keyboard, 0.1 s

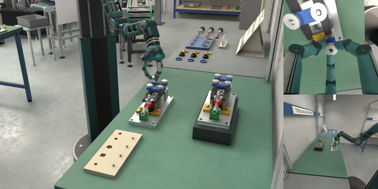R 52 562 1380, -1 100 -1, -39 1 92, 20, tips 0 -18 151, 16 9 151, -16 9 151. Base. Camera 699, -1 43 90, 100 2 0

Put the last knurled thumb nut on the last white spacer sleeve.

> f1 x15
